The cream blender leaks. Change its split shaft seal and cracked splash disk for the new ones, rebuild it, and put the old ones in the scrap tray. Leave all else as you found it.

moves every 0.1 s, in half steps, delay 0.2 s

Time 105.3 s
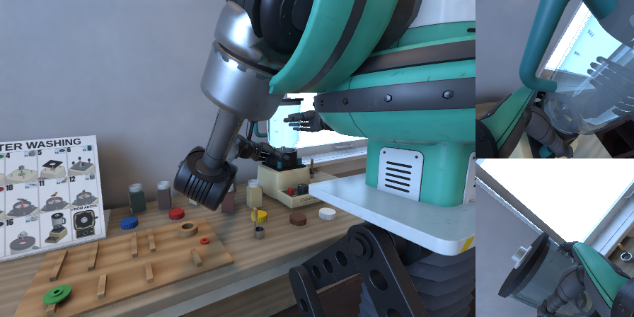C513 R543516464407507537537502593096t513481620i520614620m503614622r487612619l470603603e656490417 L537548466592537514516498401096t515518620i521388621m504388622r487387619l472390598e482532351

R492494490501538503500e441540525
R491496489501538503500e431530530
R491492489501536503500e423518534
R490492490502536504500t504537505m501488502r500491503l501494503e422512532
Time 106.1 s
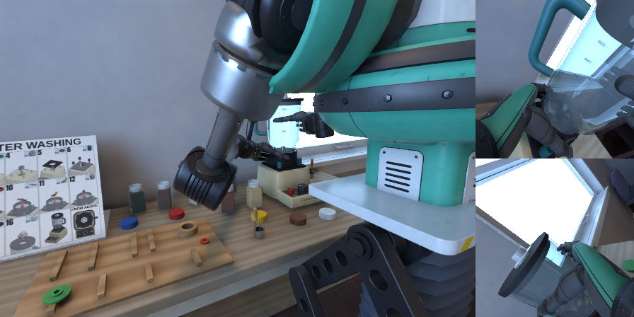C513 R541515462437507577577501564096t514481620i520614620m503614622r486612620l471602603e631500427 L537548466592537514516498401096t515518620i521388621m504388622r487387619l472390598e482532351

R497494498502504504500e489502502
hold
hold
hold
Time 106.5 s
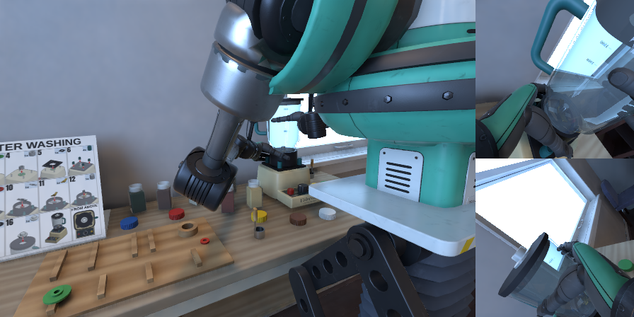C513 R541515462441506580580501560096t514481620i520614620m503614622r486612620l471602603e627500427 L537548466592537514516498401096t515518620i521388621m504388622r487387619l472390598e482532351

Lt500498501i500503501m500501501r500503501l500502501
R499494497499500502500 Lt500492504i500508504m500507504r500508503l500506504
Lt500488504i500512504m500512503r500513503l500510506
Lt500488503i500512503m500512502r500511502l500509505
Lt500487503i500506502m500501500r500502500l500497498
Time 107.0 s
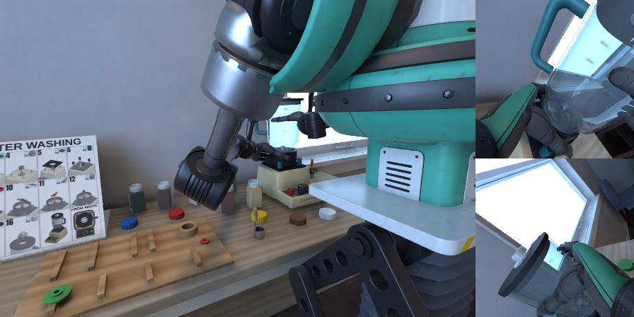C513 R541515462440507580580501560096t514481620i520614620m503614622r486612620l471602603e627500427 L537548466592537514516498401096t515514622i521392623m504392625r487393621l472394601e482532351

Lt501467504i500512503m500504500r500500501l500497498
Rt505537505i500479506m500488502r500490503l501493503 Lt501448500i500523504m500510501r500501500
Lt502448499i500527504m500512501r500508501
Lt502445499i499532505m500518501l500501501
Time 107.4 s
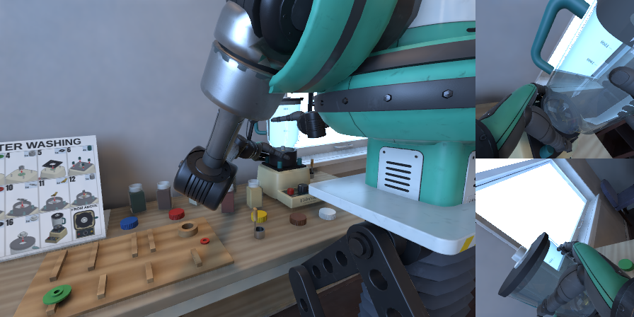C513 R541515462441507580580501559096t513481620i520614620m503614622r486612620l471602603e627500427 L537548465592537514516498401096t515510623i521395624m504396625r487397622l472394601e482532351

Lr501510502
R499496497i500479506l501495502
Lt502444499r501508501l500502501
R499498497t501522505i500487504m500493501r500494502l501497502
Rt500504501i500498501m500499500r500499500l500499500
Rt500499500i500501500m500501500r500501500l500500499 Ll499500500
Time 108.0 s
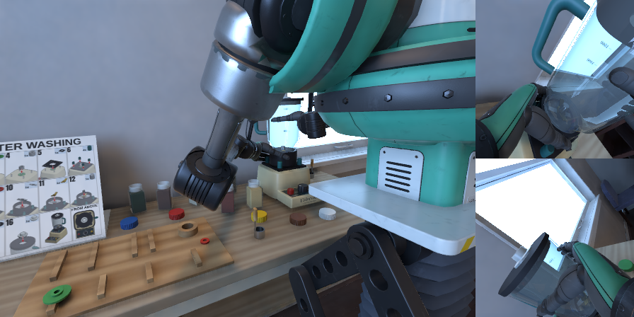C513 R541515462441506580580500559096t514481620i520614620m503614622r486612620l470602603e627500427 L537548465592537514516498401096t515510624i520395624m504397626r488398622l473396602e482532351

Rt501498499i500501499m500501499r500501499l501498501
Rt502498499i501501499m500502499r500502499l500502498
Rt502498498i500502498m500503498r500503498l500504498
Rt501494496i501506495m501507495r501508494l500510493
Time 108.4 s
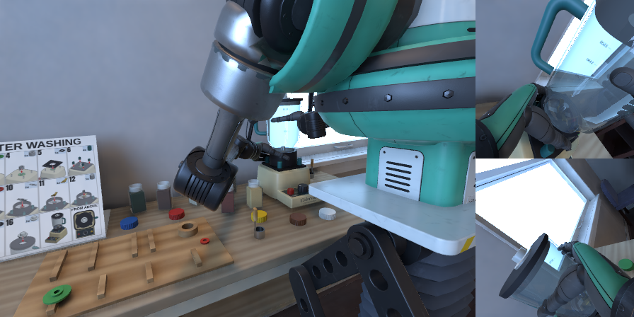C513 R541515462440506580580501560096t513479619i519615619m502615621r486613619l470602604e627500427 L537549465592537514516498401096t514509624i520394624m504397626r487398622l473395601e482532351

Rt501490493i501509493m501510492l499515488
Rt498493495i501507495m501506495r501507494l500515487
Rt500497497i501503498m501502498r501505496l501511490
R500500500t501500499r501503497l501505495
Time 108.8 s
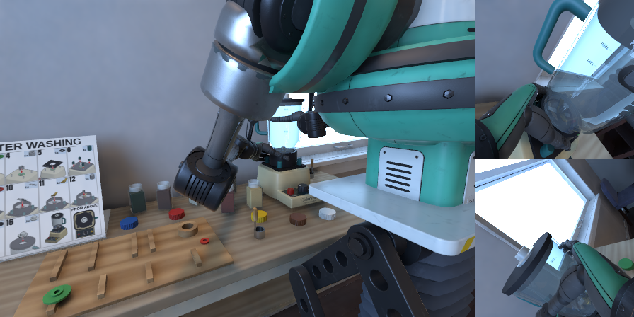C513 R541515461440506580580502560096t515470613i521623613m503624614r487621613l470613596e627500427 L537549465592537514516498401096t513509624i520395624m504397626r487398622l473395601e482532351

R499502502i500499500
R497502505 Lt504445499i501532505r500509501l498501501
R495502507
R495502507
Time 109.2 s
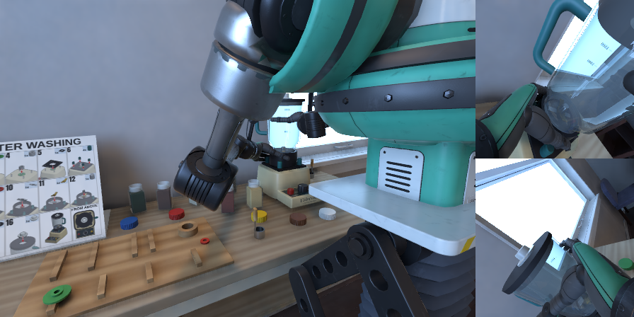C513 R541515462440506580580502560096t515469612i521624612m504625613r488625609l471621589e627501427 L537549465592537514516498401096t513509624i520395624m504397626r487398622l473395601e482532351

R495502507 Lt505445499l499504502
R497502505
hold
Ll499500500
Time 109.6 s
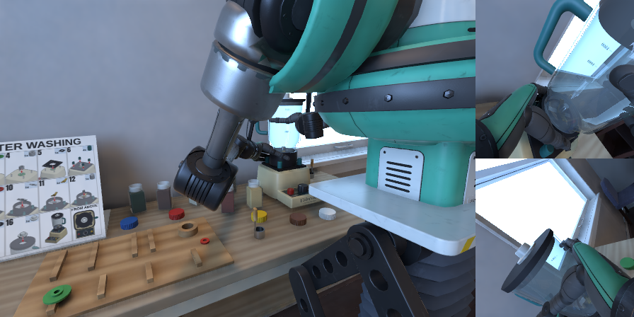C513 R540516464440506580580502560096t515469612i521623612m504625613r488625609l471621589e626501427 L537549465592537514516498401096t514509624i520394624m504397626r487398621l472395602e482532351

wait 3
Rt500501501i500500501m500498502r500499501l501498502
Rt500507505i500494505m500492506r500493505l501493507
Rt500511507i500488508m500487508r500488509l501489510
Rt500508506i500499500m500487508r500488508l500489509
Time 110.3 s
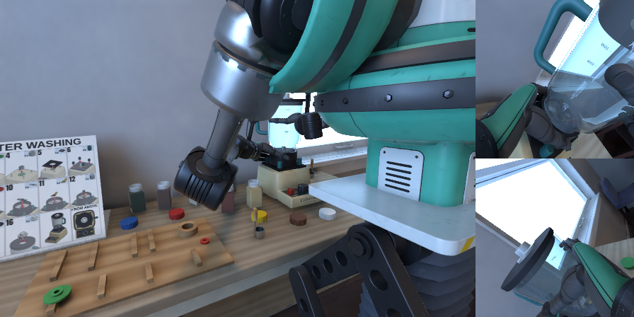C513 R539516464440506580580502560096t515471613i521623613m504622616r488623611l471618591e626501427 L537549465592537514516498401096t514509624i520394624m503397626r487398621l472395601e482532351

Rt500503502i499498501m500499499r500497502l500498501 Lt503446499r501509502l498502501
Rt501502500i499498500l500502498
Rt502503500i500495503m500498499r500497501l500501499
Rt501505502i500494504m500495502r500498501l500499501
